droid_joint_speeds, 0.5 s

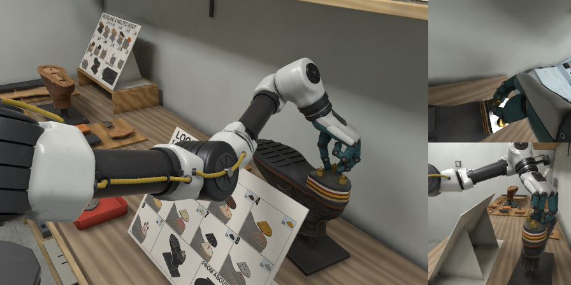R joints 57 31 47 -18 -92 67, 522 -625 238, 0 0 -100, -7 -100 0, 11, tips 15 33 124, 24 59 125, 7 59 125, -10 42 56, -22 42 51. Torso joints 405. Base. Camera -270 -427 658, 89 9 -44, 12 -99 4

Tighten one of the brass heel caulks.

[-0.38, 0.23, 0.60, 0.63, 0.18, -0.75, 0.82, -0.001, -0.024, 0.004, 0.002, 0.016, 0.003, 0.000, 0.016, 0.003, 0.000, -0.003, 0.000, 0.000, 0.000, 0.000, 0.000, 0.000, 0.000, 0.000]
